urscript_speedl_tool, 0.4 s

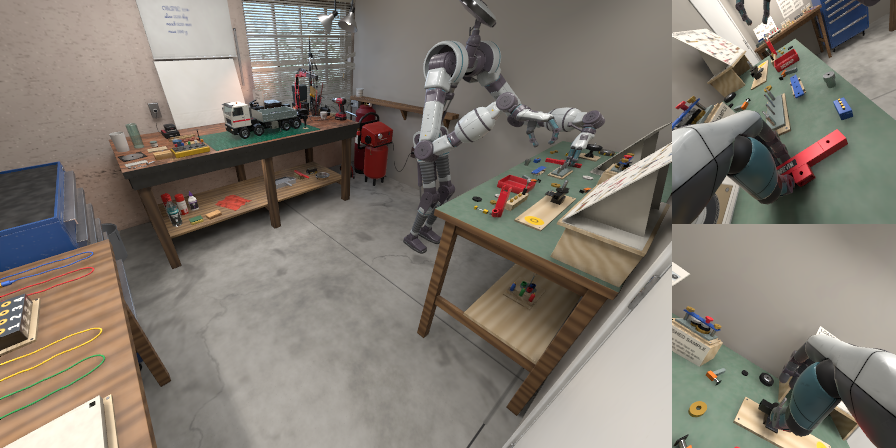R 966 394 1297, 28 89 -37, 55 -46 -70, 42, tips 21 26 153, 30 89 154, 6 89 154. L 1379 603 1582, 0 100 1, 62 0 78, 17, tips 21 -39 153, 30 -76 155, 6 -76 154. Base. Camera 1474, 0 55 84, 100 0 0

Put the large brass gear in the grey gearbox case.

speedl(in_tool([0.094, -0.035, 0.015, -0.04, 0.49, 0.14]), a=5) # right
rq_move(164) # right
set_thumb([0.000, 0.000, 0.000]) # right
set_index([0.000, 0.000, 0.000]) # right
set_middle([0.000, 0.000, 0.000]) # right
speedl(in_tool([0.002, 0.000, -0.072, 0.00, 0.00, 0.00]), a=5) # left
rq_move(253) # left
set_thumb([0.003, -0.027, -0.013]) # left
set_index([-0.001, 0.021, -0.009]) # left
set_middle([-0.001, 0.014, -0.005]) # left
set_base([0.000, 0.000, 0.000])
